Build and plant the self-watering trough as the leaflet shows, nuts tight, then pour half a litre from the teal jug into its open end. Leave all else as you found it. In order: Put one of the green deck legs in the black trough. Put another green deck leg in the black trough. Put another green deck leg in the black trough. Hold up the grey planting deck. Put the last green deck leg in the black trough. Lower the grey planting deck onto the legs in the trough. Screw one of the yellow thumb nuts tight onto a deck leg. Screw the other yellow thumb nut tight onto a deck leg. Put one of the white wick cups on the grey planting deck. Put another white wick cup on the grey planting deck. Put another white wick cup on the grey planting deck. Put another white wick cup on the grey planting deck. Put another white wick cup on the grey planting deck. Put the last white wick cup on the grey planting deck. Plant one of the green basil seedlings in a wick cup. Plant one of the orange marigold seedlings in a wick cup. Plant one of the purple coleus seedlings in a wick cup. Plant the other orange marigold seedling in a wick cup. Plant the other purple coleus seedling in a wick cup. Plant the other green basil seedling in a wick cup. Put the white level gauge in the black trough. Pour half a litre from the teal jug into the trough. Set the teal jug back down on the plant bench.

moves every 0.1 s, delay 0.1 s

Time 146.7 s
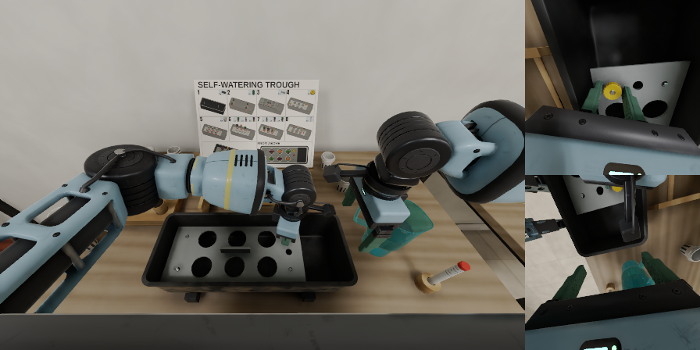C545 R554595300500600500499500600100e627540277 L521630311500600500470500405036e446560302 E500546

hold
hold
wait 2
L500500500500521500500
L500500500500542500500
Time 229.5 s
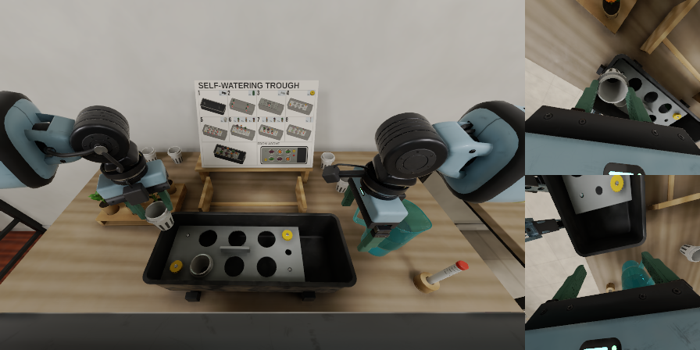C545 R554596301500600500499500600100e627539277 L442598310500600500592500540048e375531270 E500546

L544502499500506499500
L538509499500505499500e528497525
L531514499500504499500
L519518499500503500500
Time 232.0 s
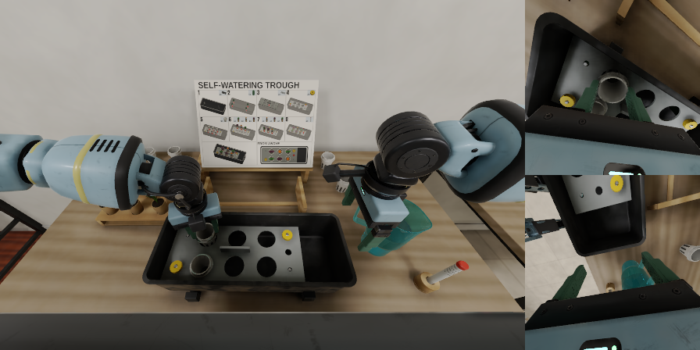C545 R554596301500600500499500600100e627539277 L463624310500600500595500531048e395541290 E500546

L500508500
L500507500
L500507500
L500505501500500500515
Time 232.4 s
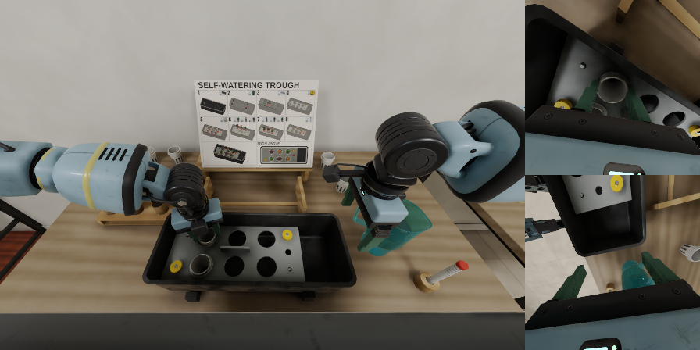C545 R554596301500600500499500600100e627540278 L464629310500600500595500531048e395544291 E500546

L500503501500500500511
L500501500
hold
hold
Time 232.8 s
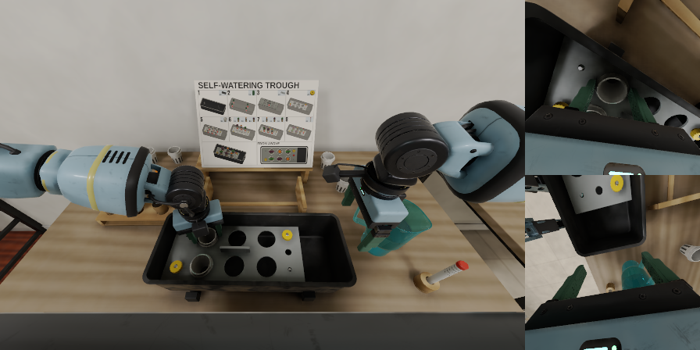C545 R554596301500600500499500600100e627540278 L463631310500600500595500531059e396545291 E500546

hold
L500490500
L500480499500500500503
L500470499
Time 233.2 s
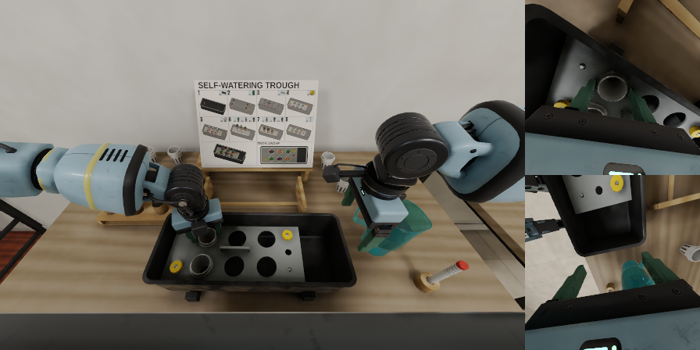C545 R554596301500600500499500600100e627540278 L464628310500600500595500531060e395544291 E500546

L497465499500500500503
L491461500500498500500e488477489
L482462499500496500503
L473468498500494500500
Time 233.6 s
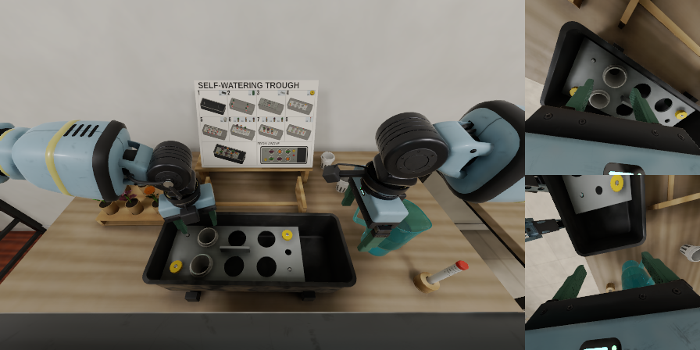C545 R554596301500600500499500600100e627540278 L461613310500600501595500533068e392536287 E500546

L466476497500493500503
L466480498499493500500
L469482499499493500500
L473485500500494500500
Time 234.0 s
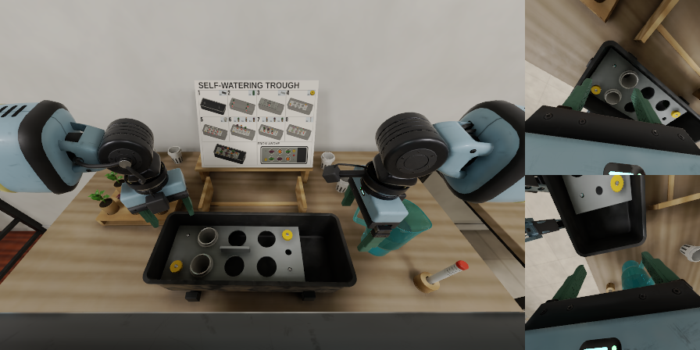C545 R554596301500600500499500600100e627540278 L447602309501600500591499542071e381532277 E500546

L477487500500495500500e486495481
L482490499500496501500
L487492499500497501505
L493496499
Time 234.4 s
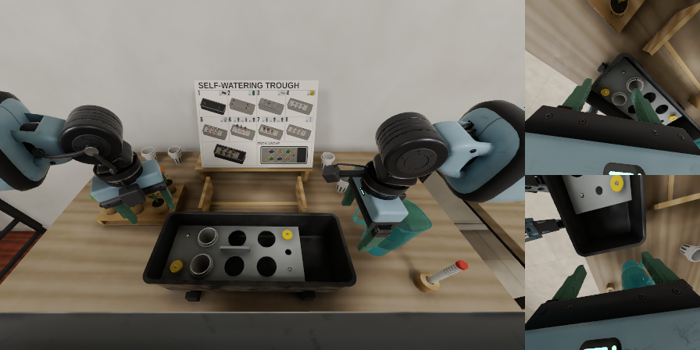C545 R554596301500600500499500600100e627540278 L438597309500600501588499548071e374530268 E500546

hold
L500500500500500500497
hold
hold
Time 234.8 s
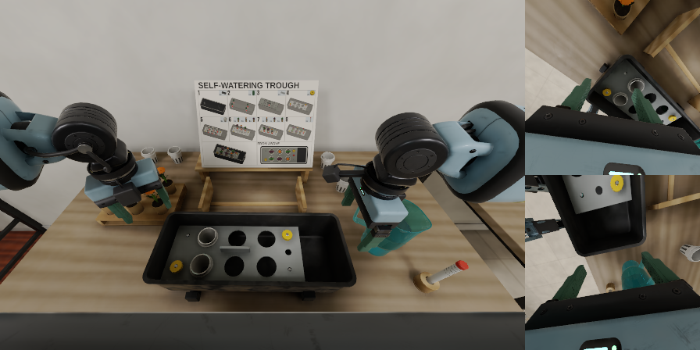C545 R554596301500600500499500600100e627540278 L437596309500600500587499549073e373530267 E500546

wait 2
R502500505500504500500
R504499511500508500497
R506499516500512500507
R507499520500514500500
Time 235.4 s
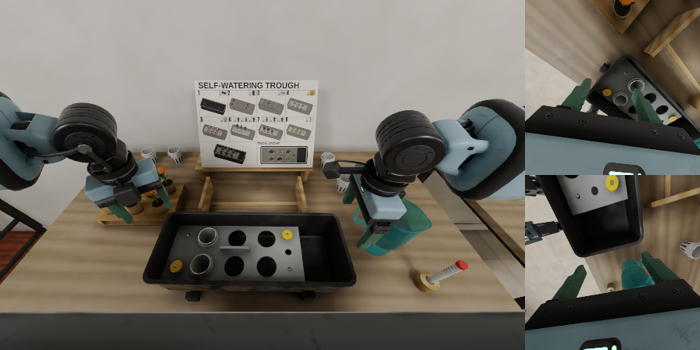C545 R554596303500600500503500600100e627540278 L437596309500600500587499549073e373530267 E500546

R508499523500516500500
R509499525500517500495
R510500526500518500500
R510500526500519500496
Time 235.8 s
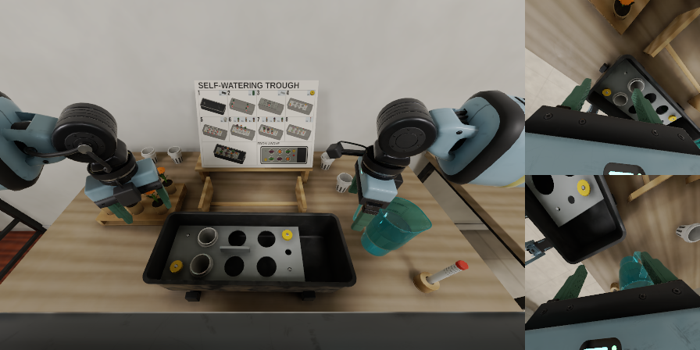C545 R558595313500600500528500596093e627540278 L437596309500600500587500549073e373530267 E500546

R509500525500519500500
R509500526501518499500
R509501526501518499500e494497506
R508501526500518500495
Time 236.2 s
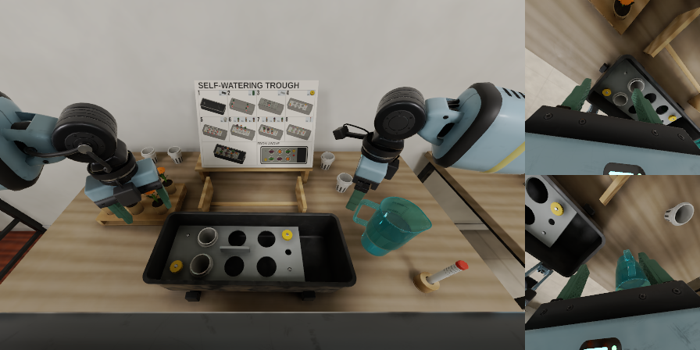C545 R562596324500600500553500585089e625541280 L437596309500600500587500549073e373530267 E500546

R509500525500518500500
R509499525501518500500 L500500500
R509500525501518500500
R510501526500518500495
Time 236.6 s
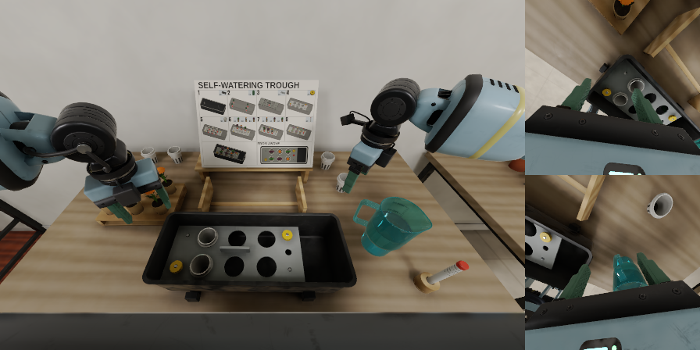C545 R566595335500600500574500567084e622540283 L437596309500600500587500549073e373530267 E500546

R511503528500518500500
R512505530500519500500
R514508532501519500500e486501511
R515510533501518500497
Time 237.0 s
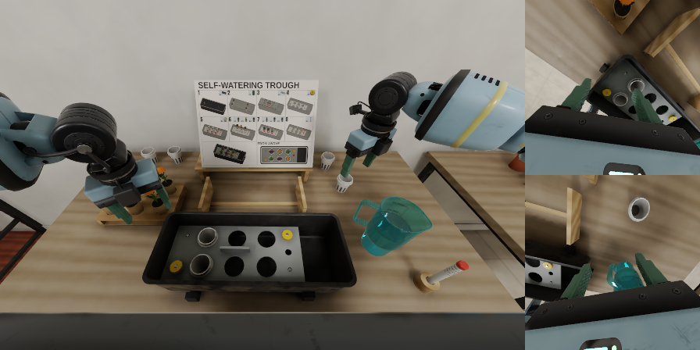C545 R570597347500600499590500544079e618541286 L437596309500600500587500549073e373530267 E500546

R516509533501518500500
R517511533500518500500
R516513532500517499500
R513518529501516499500
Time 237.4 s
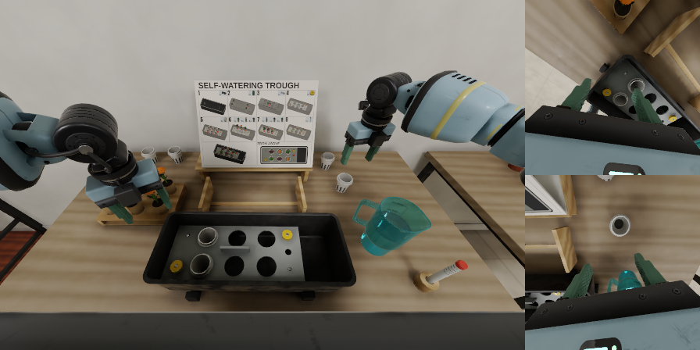C545 R576601360500600500598500522076e610543292 L437597309500600500587500549073e373531267 E500546

R509525520501511500500
R505530512501506500503
R502529505
R500525501501500500495
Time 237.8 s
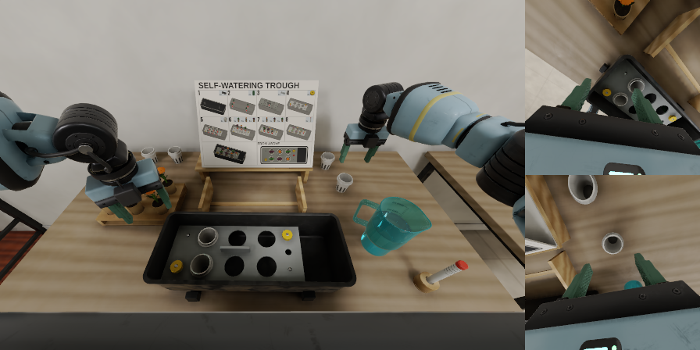C545 R581611370500600499600500501079e602549296 L437596309500600500587500549073e373531267 E500546

R500520499e500506500
R500516499
R500507500
hold
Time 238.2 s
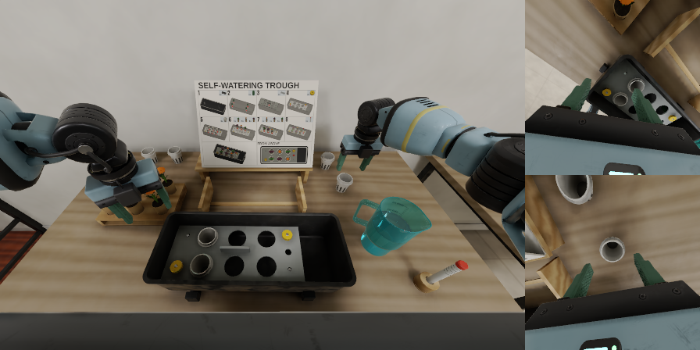C545 R581620370500600500600500501074e601553297 L437596309500600500587500549073e373530267 E500546

R500500500
hold
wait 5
R500507501500500500497
R500515501500500499494
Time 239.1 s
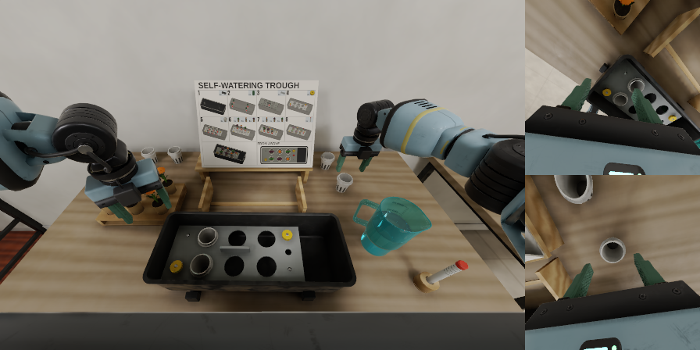C545 R581621370500600500600500501074e601553297 L437596309500600500587500549073e373530267 E500546

R500520501
R501519501500500500500
R501517501
R501516501500500500496
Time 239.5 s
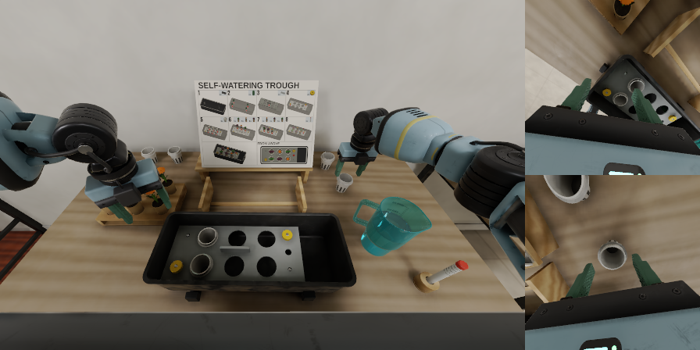C545 R582628371500600500600500501068e599557297 L437596309500600500587500549073e373530267 E500546

R501512501
R500509501
hold
R500501500
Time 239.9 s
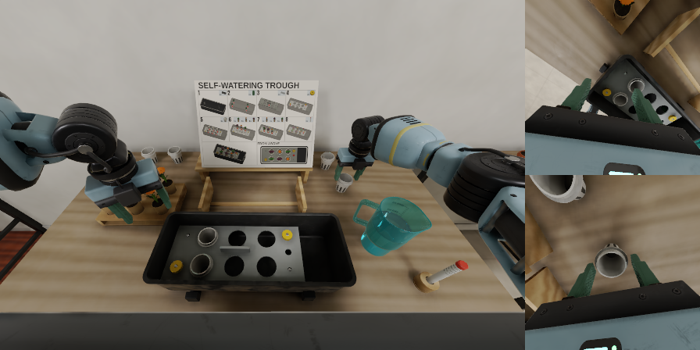C545 R582633371500600500600500501064e596560298 L437596309500600500587500549073e373530267 E500546

hold
R501500500500500500460
R500500500500500500460
R500500500500500500460
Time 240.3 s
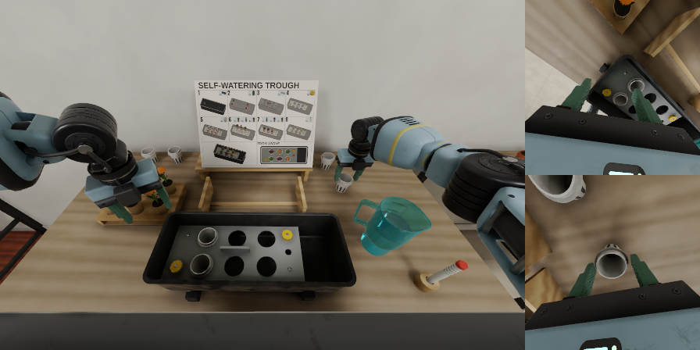C545 R582634371500600500600500501056e596561298 L437596309500600500587500549073e373530267 E500546

R500501500500500500460
R500501500500500500490
R500501500500500500490
R500501500500500500490
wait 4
R501491500
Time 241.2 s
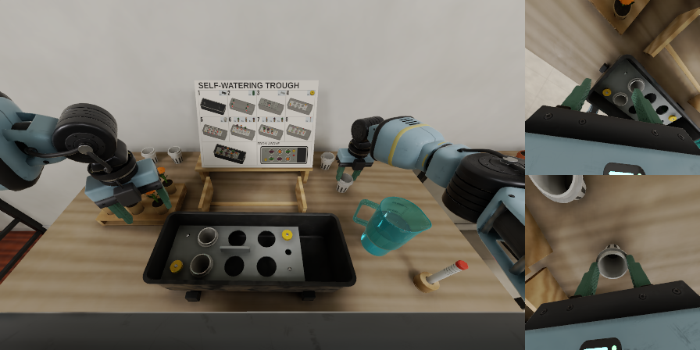C545 R582634371500600500600500501049e596561298 L437596309500600500587500549073e373531267 E500546

R501480500
R500468501
R500463500
R500456500e507475500
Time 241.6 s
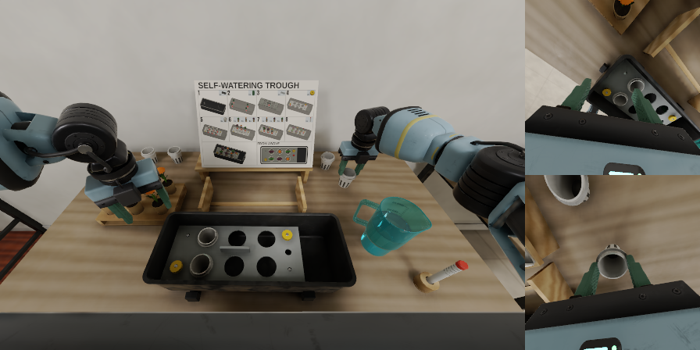C545 R582624371500600500600500501049e599557297 L437596309500600500587500549073e373530267 E500546

R498453500
R494453498
R488457495
R476469488
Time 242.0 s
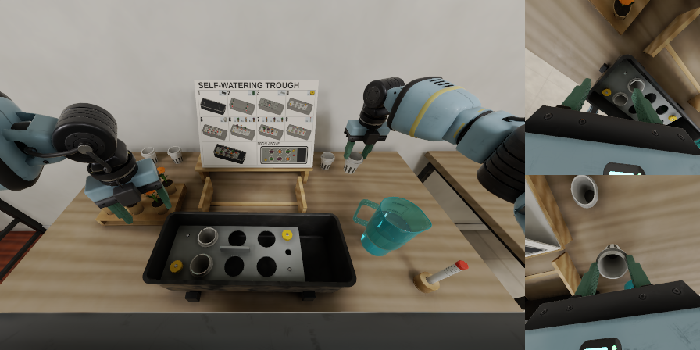C545 R581607371500600500600500501049e602547297 L437596309500600500587500549073e373530267 E500546

R465482481e505488497
R459492476
R458495475
R458497475
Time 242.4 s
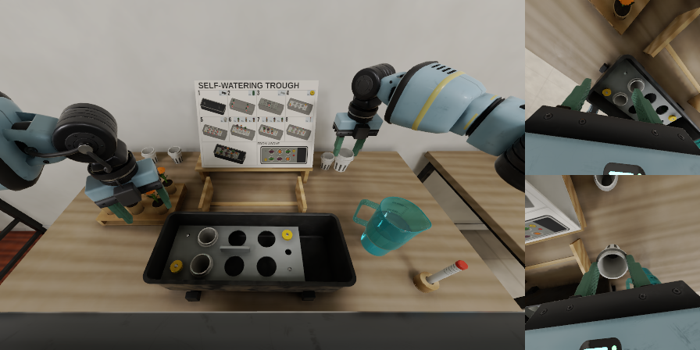C545 R566597362501600501600499501049e604541295 L437596309500600500587499549073e373530267 E500546

R458496476e494495503
R459497474
R462499471
R467501467
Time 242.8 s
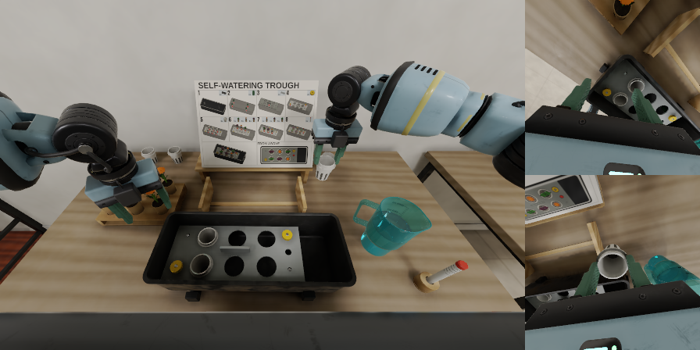C545 R548596351501600500600499501049e602540296 L437596309500600500587500549073e373530267 E500546

R471502463e500497500
R473503461
R473502461
R473502461
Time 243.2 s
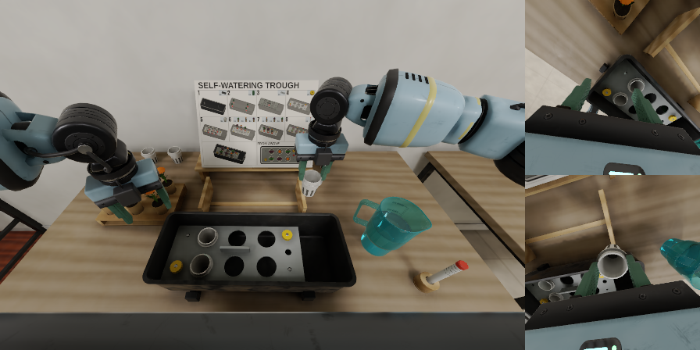C545 R535597335501600501600499501049e602539296 L437596309500600500587500549073e373530267 E500546

R473503461
R474504459e490497504
R474504458
R474503458
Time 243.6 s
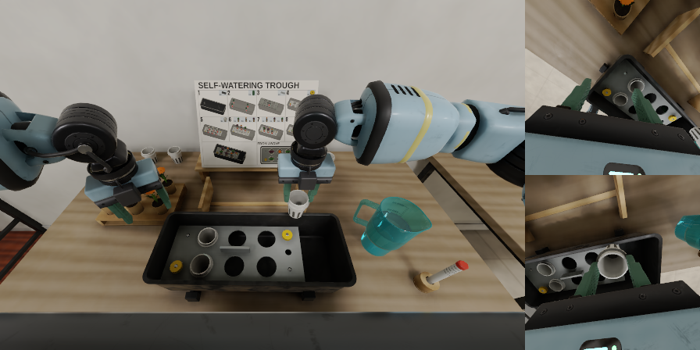C545 R524598318501600500600499501049e599539297 L437596309500600500587500549073e373530267 E500546

R474504460
R474503462
R475503464
R478507468e477500507
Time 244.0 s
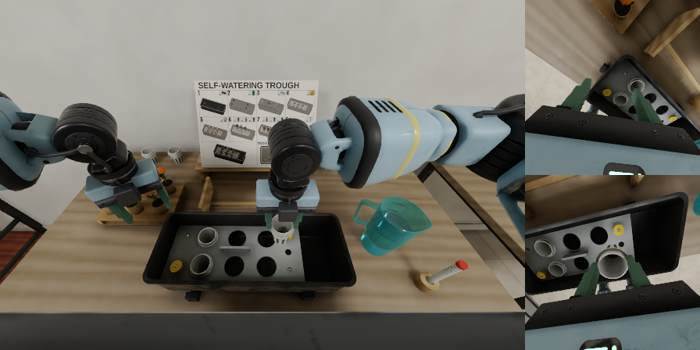C545 R513599301500600500600500501049e591539300 L437596309500600500587500549073e373530267 E500546

R482513473
R489518483
R495521493
R498520498
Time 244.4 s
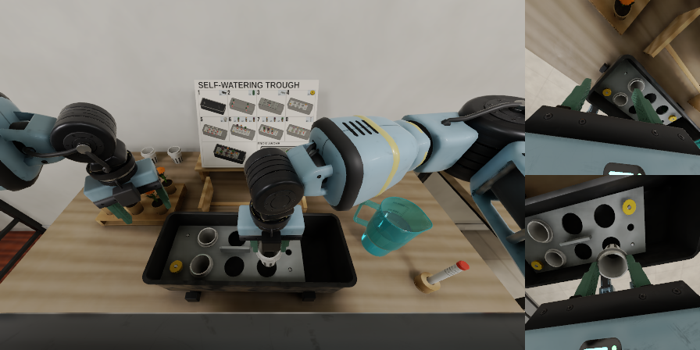C545 R507605291501600500600499501049e582540303 L437596308500600500587499549073e373530267 E500546

R499516500
R500509501
hold
hold
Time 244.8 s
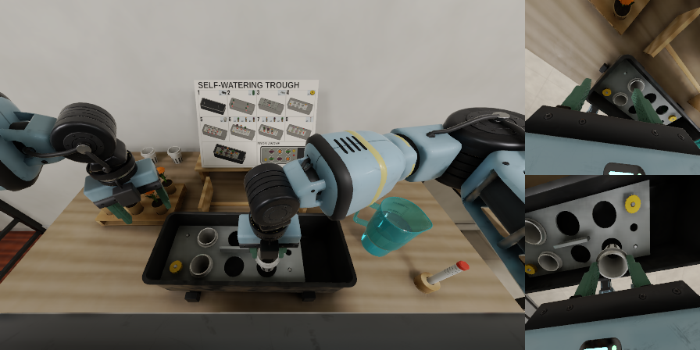C545 R506611291500600500600500501049e581544303 L437596308500600500587500549073e373530267 E500546

hold
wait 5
R499507500
R499514500
R500518500
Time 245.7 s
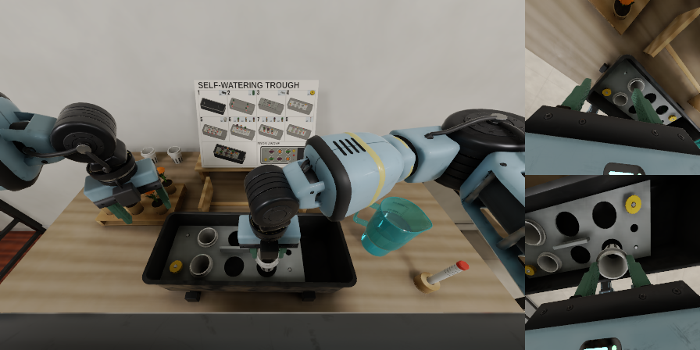C545 R506613291500600500600500501049e581545303 L437596308500600500587500549073e373530267 E500546

R500518500
R500518500
R500517500e499507500
R500515500
